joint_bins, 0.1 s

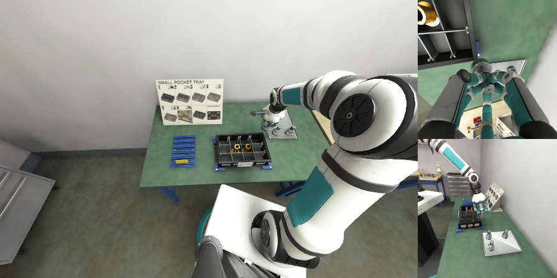R joints -12 17 114 -17 32 59, 602 71 184, 32 -10 -94, 77 -55 32, 19, tips 0 -18 147, 16 -6 146, 11 14 146, -10 13 146, -16 -6 146. Torso joints 717. Base. Camera 7 212 799, 50 19 -85, 35 -94 0

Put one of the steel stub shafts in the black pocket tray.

124 124 136 124 126 138 7 128 128 128 128 128 128 128 128 128 128 128 128 128 128 128 128 128 128 128
